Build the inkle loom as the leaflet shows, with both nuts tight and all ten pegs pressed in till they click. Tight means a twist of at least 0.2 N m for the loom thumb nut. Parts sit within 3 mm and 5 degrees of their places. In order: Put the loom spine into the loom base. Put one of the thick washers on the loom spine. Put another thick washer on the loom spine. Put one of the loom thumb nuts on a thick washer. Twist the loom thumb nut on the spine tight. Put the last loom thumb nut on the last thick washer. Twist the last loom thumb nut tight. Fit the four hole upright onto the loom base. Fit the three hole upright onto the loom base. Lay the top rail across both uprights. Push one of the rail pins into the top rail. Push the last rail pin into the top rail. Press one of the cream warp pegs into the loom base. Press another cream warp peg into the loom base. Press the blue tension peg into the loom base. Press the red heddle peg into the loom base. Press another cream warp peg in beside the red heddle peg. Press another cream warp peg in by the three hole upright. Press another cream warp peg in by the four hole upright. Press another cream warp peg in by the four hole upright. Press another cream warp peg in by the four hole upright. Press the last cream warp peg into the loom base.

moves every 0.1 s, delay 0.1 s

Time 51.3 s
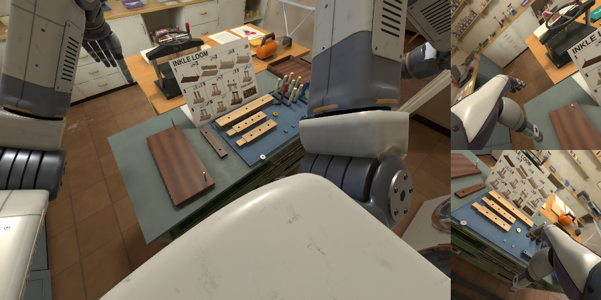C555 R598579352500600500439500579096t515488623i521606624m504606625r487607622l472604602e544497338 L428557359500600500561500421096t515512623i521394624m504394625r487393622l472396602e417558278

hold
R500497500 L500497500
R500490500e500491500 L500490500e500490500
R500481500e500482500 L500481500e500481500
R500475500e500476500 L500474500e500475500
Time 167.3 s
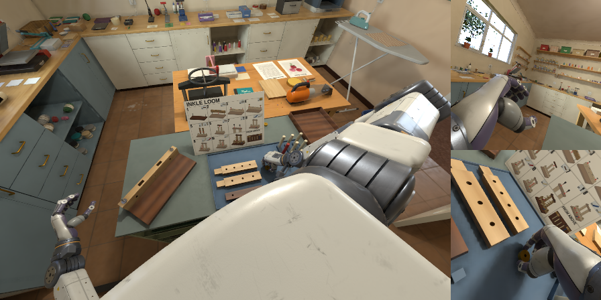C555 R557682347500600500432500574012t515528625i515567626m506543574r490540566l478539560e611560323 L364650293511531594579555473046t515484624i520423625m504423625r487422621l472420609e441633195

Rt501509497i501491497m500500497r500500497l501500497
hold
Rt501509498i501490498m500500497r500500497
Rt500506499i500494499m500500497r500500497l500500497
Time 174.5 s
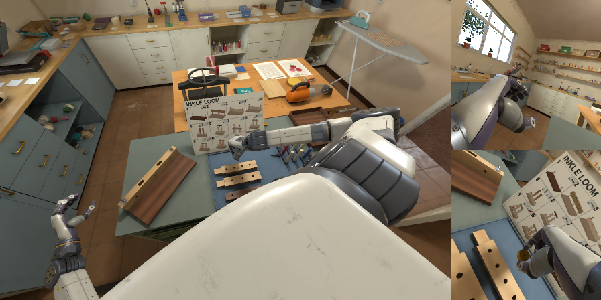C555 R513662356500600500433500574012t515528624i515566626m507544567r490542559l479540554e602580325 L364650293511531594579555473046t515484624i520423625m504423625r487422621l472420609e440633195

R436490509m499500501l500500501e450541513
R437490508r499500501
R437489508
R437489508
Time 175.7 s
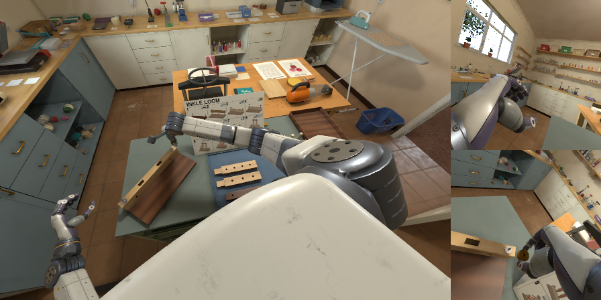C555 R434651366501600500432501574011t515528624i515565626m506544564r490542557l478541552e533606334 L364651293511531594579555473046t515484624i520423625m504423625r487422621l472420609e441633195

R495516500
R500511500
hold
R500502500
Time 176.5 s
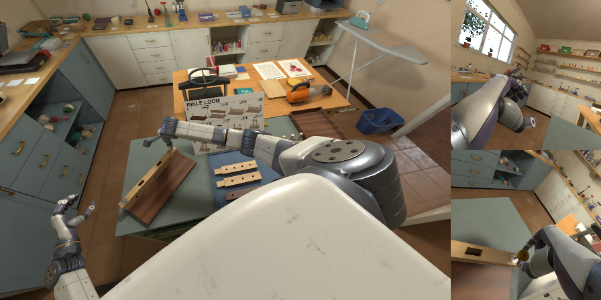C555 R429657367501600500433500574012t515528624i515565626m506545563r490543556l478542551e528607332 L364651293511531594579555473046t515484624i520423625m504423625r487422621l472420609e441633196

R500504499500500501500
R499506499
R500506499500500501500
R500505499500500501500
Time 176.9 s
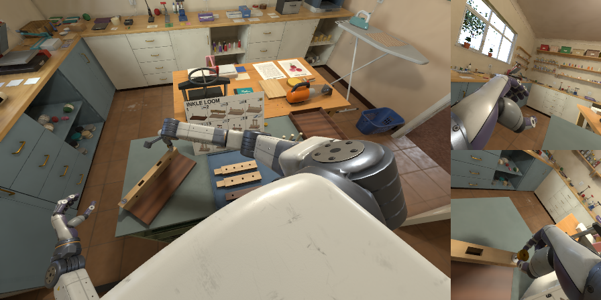C555 R429658367500600500433500574012t515528624i515565626m506545563r490543556l478542551e528608331 L364651293511531594579555473046t515484624i520423625m504423625r487422621l472420609e441633196

R500504500
R500503501
R499503500
R499502499
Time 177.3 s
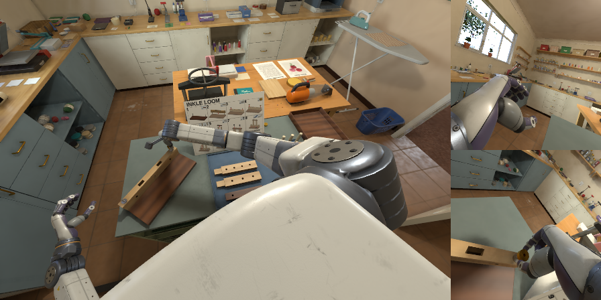C555 R429660366499600500432499574012t515528624i515565626m506545563r490543556l478542551e528608331 L364651293511531594579555473046t515484624i520423625m504423625r487422621l472420609e441633195

R500502498
hold
R501502500
R501501501
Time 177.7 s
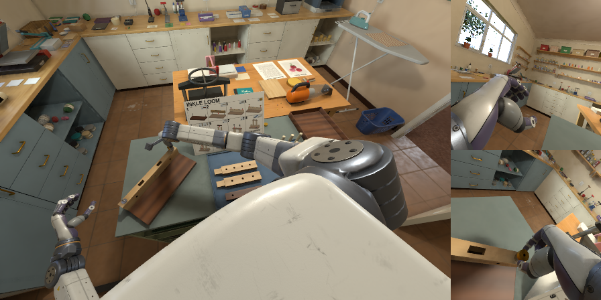C555 R429661366499600500432499574012t515528624i515565626m506545563r490543556l478542551e528609330 L364651293511531594579555473046t515484624i520423625m504423625r487422621l472420609e441633196

R501502501
R500502501t501509498i502491498
R499503500t500506499i501494499
R499504500t500505499i501495499m500499502r500499502l501499502
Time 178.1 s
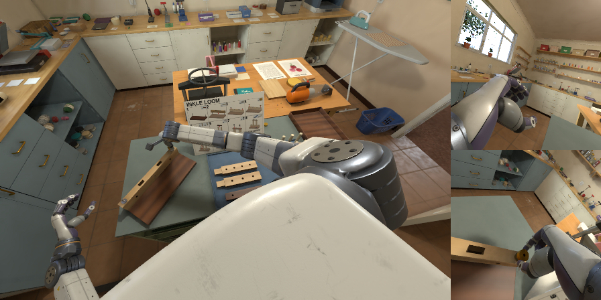C555 R429662366499600500433499574012t516528624i515565626m506545563r490543556l478542551e528609330 L364651293511531594579555473046t515484624i520423625m504423625r487422621l472420609e441633196

R499506499m500499503r500499503
R499506500m500499504r500499503l501499503
R500504500
R500500500t501508499i501494499
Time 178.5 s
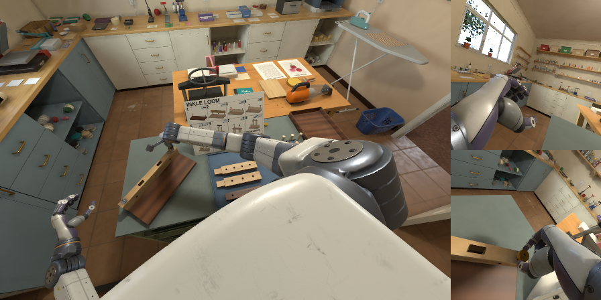C555 R429663366499600500432499574012t515527624i515565626m506544565r490542559l478541553e527609330 L364651293511531594579555473046t515484624i520423625m504423625r487422621l472420609e440633196

hold
Ri501493498
Rm500500499r500500499l500500499
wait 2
Rt501509498i501491498m500500501r500500501l500500501
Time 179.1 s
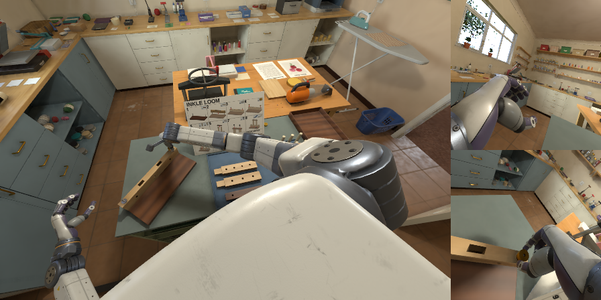C555 R429663366499600500432499574012t515528625i516565625m506544566r490542559l478541553e527609330 L364651293511531594579555473046t515484624i520423625m504423625r487422621l472420609e440633196

Rt500499500i500501500m500500503r500500502l500500502
Rt500495500i501505500r500500503l500500503
Rt495496500i505504500m500500503r500500503
Rt489500500i511500500m500500503
Rt484505500i514495500r500499502l501499502
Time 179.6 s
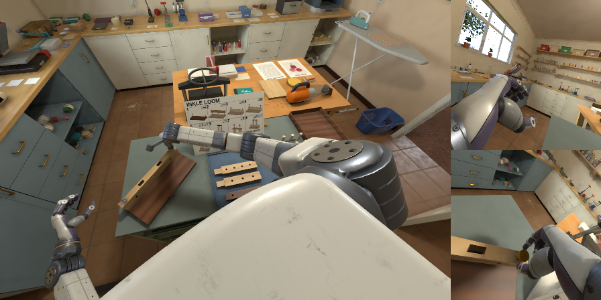C555 R429663366499600500432499574017t513524625i519569626m506544569r490542562l478541556e527609330 L364651293511531594579555473046t515484624i520423625m504423625r487422621l472420609e441633196

Rt486508500i512493500m500500502
Rt494509500i505492500r500500502
Rt504511500i498490499m500500501
Rt510512499i494488497m500500501l500500501
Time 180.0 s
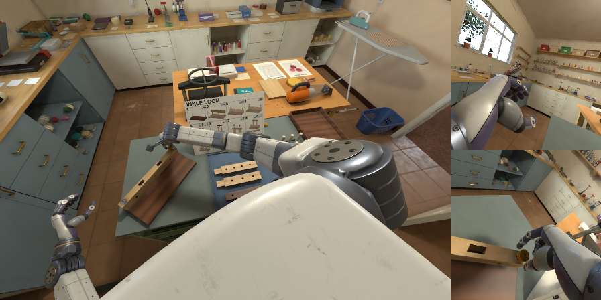C555 R429663366499600500432499574008t498530625i532563626m506544572r490541564l479540558e527609330 L364651293511531594579555473046t515484624i520423625m504423625r487422621l472420609e441633196

Rt511508500i494491497r500500501
Rt510506500
Rt510505499i495494497m500501501
Rt510506498i494494497
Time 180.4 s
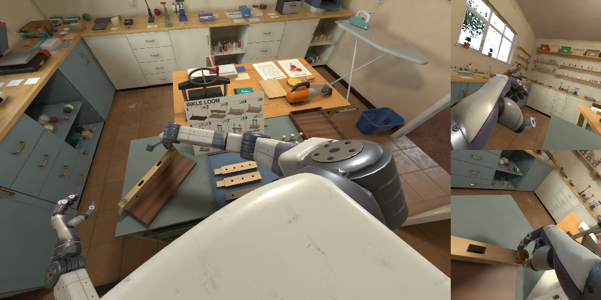C555 R429663366499600500432499574002t503534625i529559625m506544572r490541565l479540559e527609330 L364651293511531594579555473046t515484624i520423625m504423625r487422621l472420609e440633195

Rt511506498i493494497
Rt511507498i492493497
Rt512508497i493492497
Rt511510497i494491497
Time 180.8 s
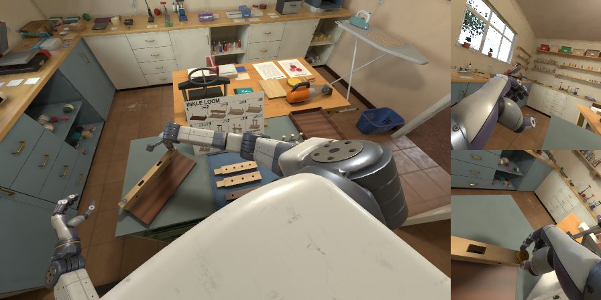C555 R429663366499600500432499574008t507531625i523562625m506545573r490541565l479540559e528609330 L364651293511531594579555473046t515484624i520423625m504423625r487422621l472420609e441633195

Rt510511497i497491497r500500501
Rt504499500i497502500
Rt503497500i499505501
Rt502495499i499506500
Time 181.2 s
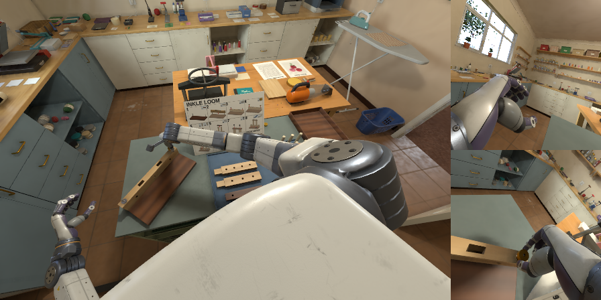C555 R429663366499600500432499574012t515528625i515565625m506545573r490541566l479540559e527609330 L364651293511531594579555473046t515484624i520423625m504423625r487422621l472420609e440633195

Rt499496500i502505500
Rt491498500i508502500l500500501
Rt485504500i514497500
Rt483508500i515492500
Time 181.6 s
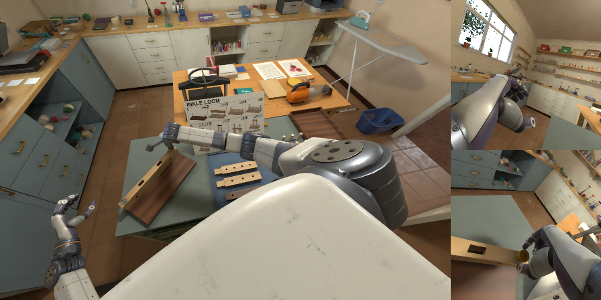C555 R429663366499600500432499574019t512523625i520570626m506545573r490541566l478540559e528609330 L364651293511531594579555473046t515484624i520423625m504423625r487422621l472420609e441633196

Rt490509500i510491500
Rt499510500i501490499
Rt507512499i494489497
Rt510512499i493489497
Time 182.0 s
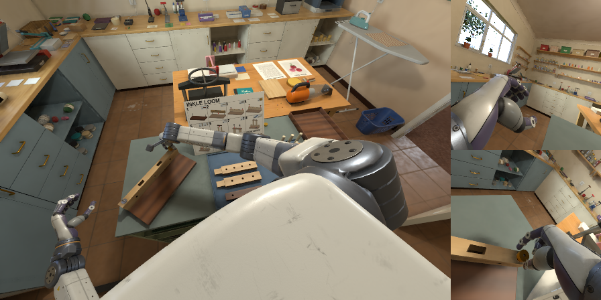C555 R429663366499600500432499574003t500534625i531559625m506545573r490541566l478540559e527609330 L364651293511531594579555473046t515484624i520423625m504423625r487422621l472420609e441633196

Rt510506500i495493498
Ri496494498
Rt510505499i494494497
Rt511506498i494494497
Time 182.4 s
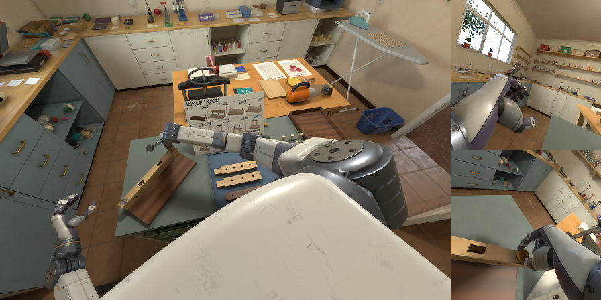C555 R429663366499600500432499574003t503534625i528559625m506545573r490541566l478540559e527609330 L364651293511531594579555473046t515484624i520423625m504423625r487422621l472420609e440633195

R500500500t512506498i493494497
Rt512508497i493493497
Rt512509497i493492497
Rt511511497
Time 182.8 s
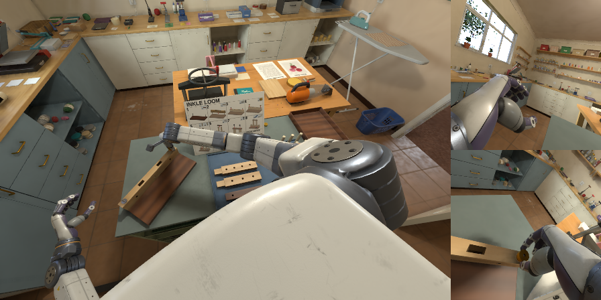C555 R429663366499600500432499574009t509529625i520563626m506545573r490541566l478540559e528609330 L364651293511531594579555473046t515484624i520423625m504423625r487422621l472420609e441633195

Ri498491497
Rt504499499i498503500
Rt502496499i498506500
Rt500495500i499506500
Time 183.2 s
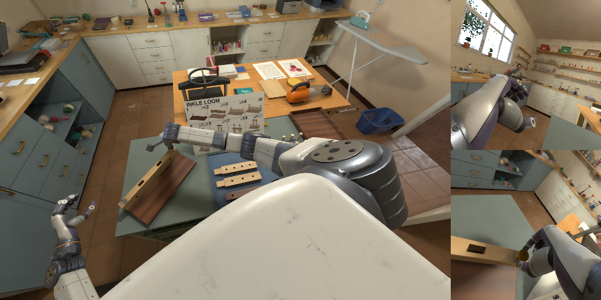C555 R429663366499600500432499574013t516527625i515565625m506545573r490541566l478540559e528609330 L364651293511531594579555473046t515484624i520423625m504423625r487422621l472420609e440633195

Rt494497500i505504500
Rt487501500i512499500
Rt483507500i516494500
Rt487509500i513491500
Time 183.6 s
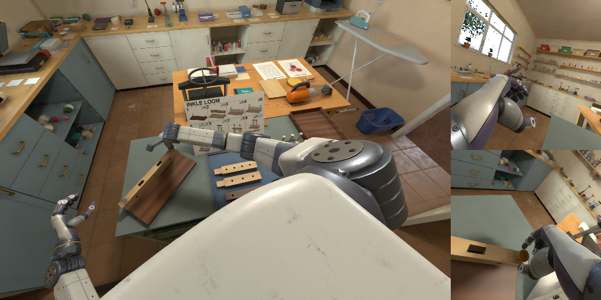C555 R429663366499600500432499574017t508524625i523569626m506545573r490541566l478540559e528609330 L364651293511531594579555473046t515484624i520423625m504423625r487422621l472420609e441633196

Rt495510500i505491500
Rt505511499i497490498
Rt509512499i493488497
Rt510507500i494492498
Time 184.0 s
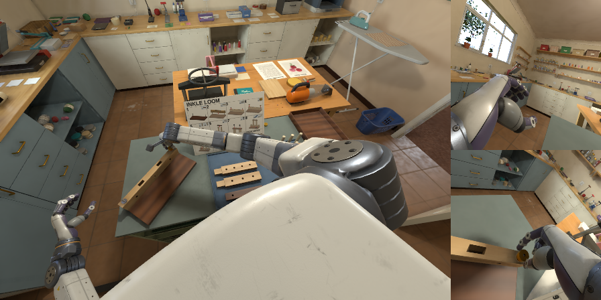C555 R429663366499600500432499574002t500535625i530558625m506545573r490541566l478540559e527609330 L364651293511531594579555473046t515484624i520423625m504423625r487422621l472420609e441633196

Rt510506500i495493498
Rt510506499i494494497
Rt511506499i494494497
Rt512506498i493494497
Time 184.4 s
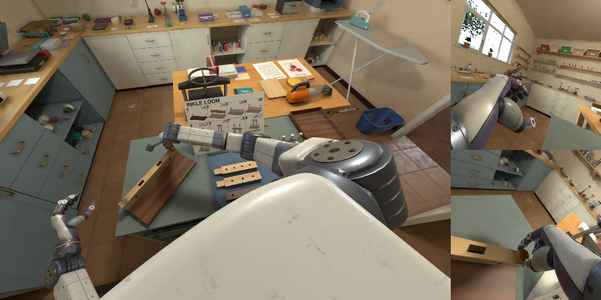C555 R429663366499600500432499574004t503533625i527560626m506545573r490541566l478540559e527609330 L364651293511531594579555473046t515484624i520423625m504423625r487422621l472420609e441633196

Rt512508498i493493497
Rt513509497i493492497
Rt512510497i494491497
Rt511511497
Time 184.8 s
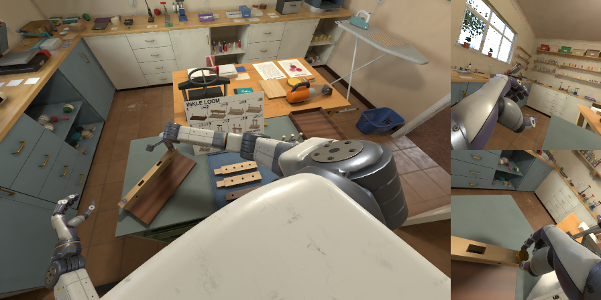C555 R429663366499600500432499574010t511529625i518564626m506545573r490541566l478540559e528609330 L364651293511531594579555473046t515484624i520423625m504423625r487422621l472420609e441633195

Rt505499500i498502500
Rt502497500i499505500
Rt501495500i499506500
Rt497497500i503504500
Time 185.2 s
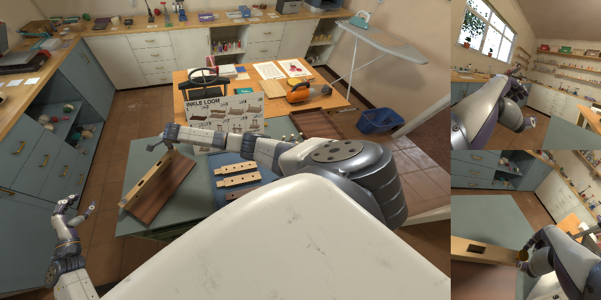C555 R429663366499600500432499574015t516526625i515567626m506545573r490541566l478540559e528609330 L364651293511531594579555473046t515484624i520423625m504423625r487422621l472420609e440633195

Rt490500500i510500500
Rt484505500i515495500
Rt484508499i515492500
Rt491509499i508492499
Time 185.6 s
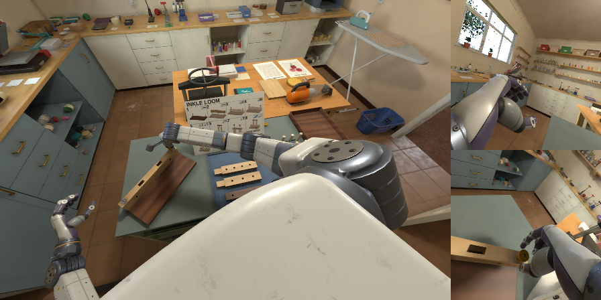C555 R429663366499600500432499574015t504526626i527567626m506545573r490541566l478540559e528609330 L364651293511531594579555473046t515484624i520423625m504423625r487422621l472420609e441633195

Rt501510500i500490499
Rt508512500i494489498
Rt509511499i493489497
Rt510506500i495494498
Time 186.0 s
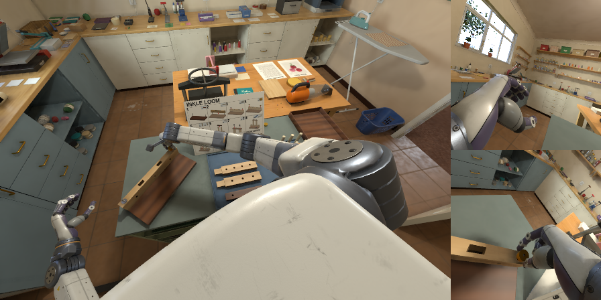C555 R429663366499600500432499574001t501535625i530557625m506545573r490541566l478540559e527609330 L364651293511531594579555473046t515484624i520423625m504423625r487422621l472420609e441633196

Rt510505499i495494497
Rt511505499i494494497
Rt511506498i493494497
Rt512507498i493494497
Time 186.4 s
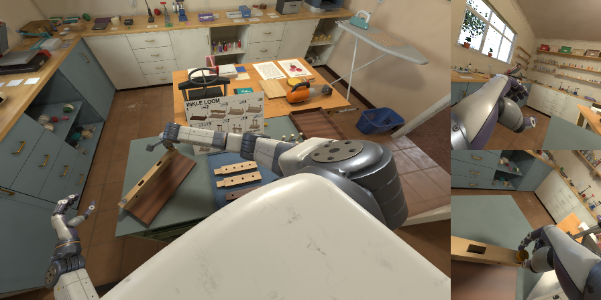C555 R429663366499600500432499574004t504533625i526560625m506545573r490541566l478540559e528609330 L364651293511531594579555473046t515484624i520423625m504423625r487422621l472420609e441633195

Rt512508497i493493497
Rt511510497i494492497
Rt510511497
hold
